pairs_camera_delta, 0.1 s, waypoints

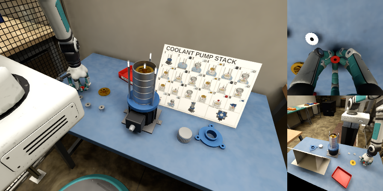R -347 -43 868, -4 74 68, -6 -68 73, 21, tips 0 -18 146, 17 -6 146, 11 16 146, -11 16 146, -17 -6 146. Base. Camera 584, 3 -73 -68

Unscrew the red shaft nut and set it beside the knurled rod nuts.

position x=+0 y=+1 z=+0 rotation rx=+0.0 ry=-0.1 rz=-0.1 grip=+1 thumb thumb_x=+0 thumb_y=+0 thumb_z=+0 index index_x=+0 index_y=+0 index_z=+0 middle middle_x=+0 middle_y=+0 middle_z=+0 ring ring_x=+0 ring_y=+0 ring_z=+0 little little_x=+0 little_y=+0 little_z=+0 | base forward=+0 left=+1 turn_left=+0.0
